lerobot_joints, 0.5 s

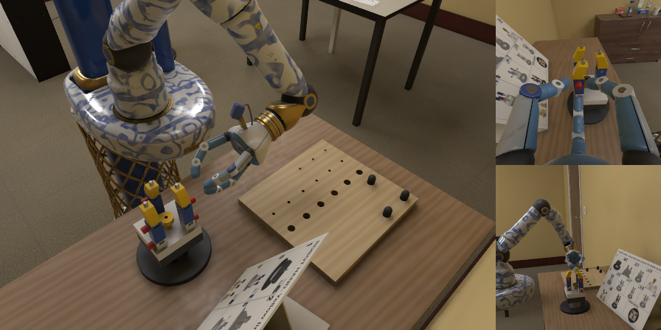R joints -3 41 23 110 -70 98 -81, 462 -78 191, -1 -96 -29, -84 17 -52, 29, tips 0 -23 146, 19 11 146, -20 11 146. Torso joints 570. Base. Camera 873 -322 704, -54 45 -71, 66 75 -2
{"j1.pos": -3.4, "j2.pos": 41.0, "j3.pos": 23.1, "j4.pos": 110.2, "j5.pos": -70.3, "j6.pos": 98.3, "j7.pos": -80.9, "grip.pos": 21, "thumb_x.pos": 0.0, "thumb_y.pos": -22.8, "thumb_z.pos": 146.2, "index_x.pos": 19.3, "index_y.pos": 11.2, "index_z.pos": 146.4, "middle_x.pos": -19.8, "middle_y.pos": 11.1, "middle_z.pos": 146.4, "t1.pos": 569.7, "forward.pos": 0.0, "left.pos": 0.0, "turn_left.pos": 0.0}

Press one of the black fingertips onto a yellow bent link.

{"j1.pos": -8.7, "j2.pos": 41.0, "j3.pos": 27.1, "j4.pos": 95.3, "j5.pos": -58.6, "j6.pos": 96.0, "j7.pos": -54.7, "grip.pos": 22, "thumb_x.pos": 0.0, "thumb_y.pos": -23.4, "thumb_z.pos": 146.2, "index_x.pos": 19.9, "index_y.pos": 11.7, "index_z.pos": 146.4, "middle_x.pos": -20.7, "middle_y.pos": 11.7, "middle_z.pos": 146.4, "t1.pos": 569.9, "forward.pos": 0.0, "left.pos": -0.1, "turn_left.pos": 0.0}
